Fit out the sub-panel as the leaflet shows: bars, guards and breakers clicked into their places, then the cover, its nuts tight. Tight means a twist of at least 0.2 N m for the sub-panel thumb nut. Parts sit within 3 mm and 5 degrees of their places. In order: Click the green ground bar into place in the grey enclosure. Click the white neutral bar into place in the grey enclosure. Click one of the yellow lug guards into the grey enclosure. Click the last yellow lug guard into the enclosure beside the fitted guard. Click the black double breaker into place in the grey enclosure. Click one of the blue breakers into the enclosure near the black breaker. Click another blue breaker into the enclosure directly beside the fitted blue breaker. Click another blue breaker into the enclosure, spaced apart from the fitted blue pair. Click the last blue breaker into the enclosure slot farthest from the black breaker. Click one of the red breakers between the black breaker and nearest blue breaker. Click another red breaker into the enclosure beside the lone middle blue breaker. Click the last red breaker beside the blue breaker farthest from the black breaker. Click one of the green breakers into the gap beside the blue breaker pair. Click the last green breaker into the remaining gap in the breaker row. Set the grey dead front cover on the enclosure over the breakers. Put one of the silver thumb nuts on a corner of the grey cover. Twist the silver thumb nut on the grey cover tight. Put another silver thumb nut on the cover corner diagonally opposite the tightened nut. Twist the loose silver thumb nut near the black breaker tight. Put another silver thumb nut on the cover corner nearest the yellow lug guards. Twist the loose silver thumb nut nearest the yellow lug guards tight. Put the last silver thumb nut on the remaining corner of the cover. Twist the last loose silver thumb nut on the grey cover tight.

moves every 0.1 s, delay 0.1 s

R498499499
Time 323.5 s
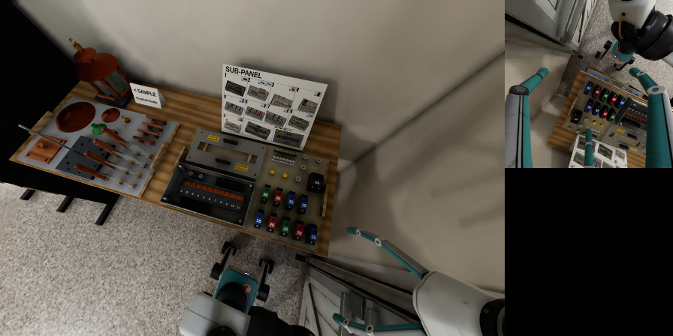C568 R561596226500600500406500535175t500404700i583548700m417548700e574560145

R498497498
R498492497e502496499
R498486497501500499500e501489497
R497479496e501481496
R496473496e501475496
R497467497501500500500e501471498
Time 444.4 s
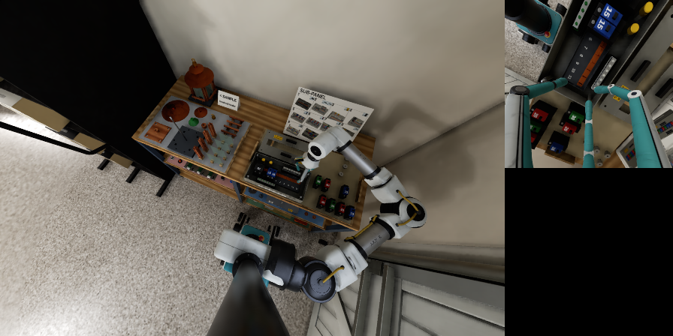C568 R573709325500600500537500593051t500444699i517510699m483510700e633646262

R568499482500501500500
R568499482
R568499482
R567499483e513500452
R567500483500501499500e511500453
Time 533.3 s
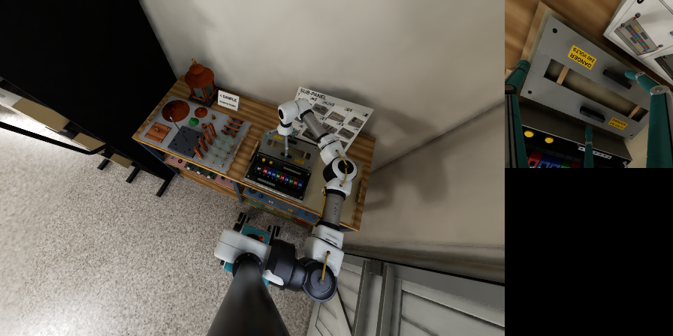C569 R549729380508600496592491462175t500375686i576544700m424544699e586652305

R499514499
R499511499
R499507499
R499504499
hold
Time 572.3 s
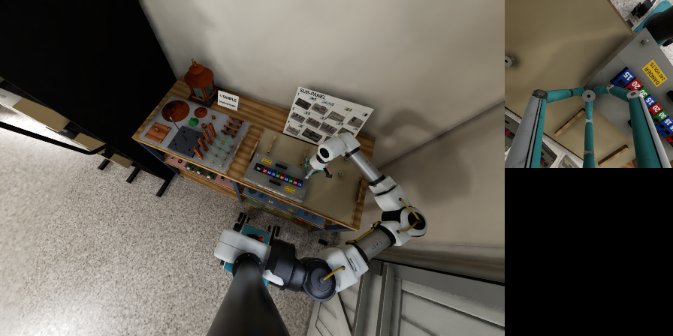C568 R581720330500600500406500533021t500483698i515508698m486509699e634653259

R499498499500552500500
R499498499500530500500
Rt500508498i488495496m511491496
hold
hold
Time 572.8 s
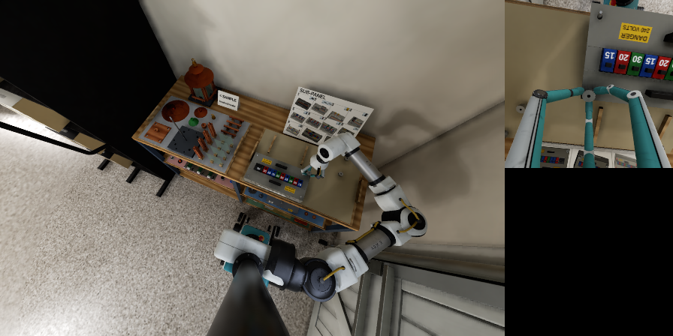C568 R581720329500600500430500571021t500483698i515508698m485509699e634653259

Rm511491495
Rt500506498i491496497m509493496
R499499500500499500500t500502499i497499499m503498499
R499499500500494500500t500499500i501500500m499500500
R498499500500474500500t500499500i501501500m499501500
R498499499500453500500t500498500i501501500m498501500
R498499499500437500500t500498500i502501500m498501500e501498498
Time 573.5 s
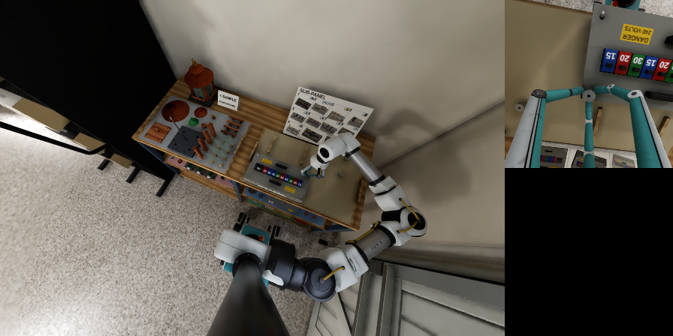C568 R581720330500600500420500561025t500481699i516510699m484510699e634653259

R499499499500429500500t500496500i503502500m496502500
R499498499500426499500i503502500m496502500
R499498499500425499500t500497500i503502500
R499499499500424500500t500498501i502501501
R498499500500424500500i502501501m499501500
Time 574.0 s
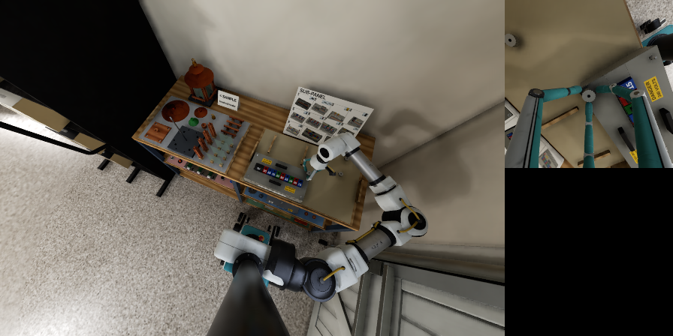C568 R581720330500600500402500478034t500476699i520512699m479512699e634653259

R499499500500424500500e501498498
R499499500500424500500
R499498499500425500500
R498499499500425500500
R498499499500425500500
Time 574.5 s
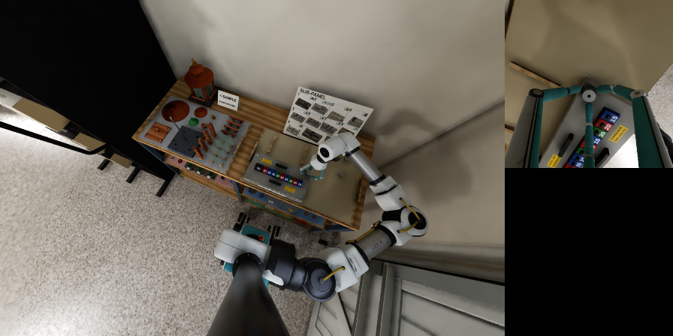C568 R581721330500600500470500405037t500475700i522513700m478513699e634652259

R498499499500424500500
R499498499501424500500e501498497
R499498499501424500500
R499498500500424500500
R499499500500424500500
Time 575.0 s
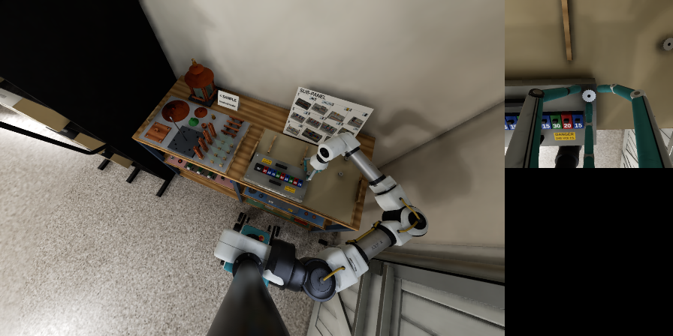C568 R581721330500600500574500433037t500475700i522513700m478513699e634652259

R499499500500425500500
R499499499500425500500e501498498
R499499499500425500500
R498499499500424500500
R498499500500424500500
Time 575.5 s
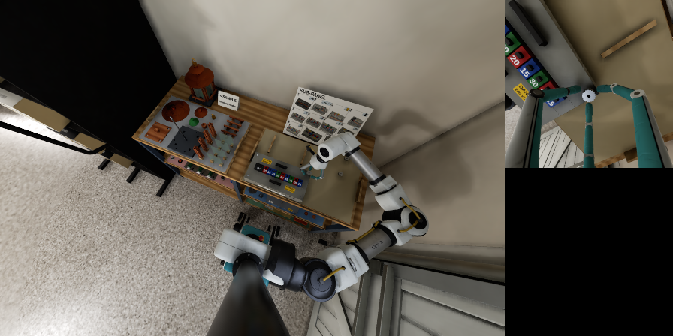C568 R581721330500600500596500530037t500475700i522513700m478513699e634652259

R498499500500424500500
R499499499500424500500
R499499499500424500500e501498498
R499499499500425500500
R499498499500428500500
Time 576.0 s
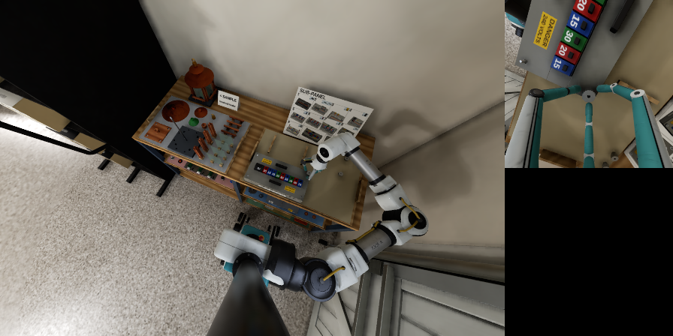C568 R581721330500600500522500597037t500475700i522513700m478513699e634651259

R498498500500448500500
R499498500500470500500
hold
hold
hold
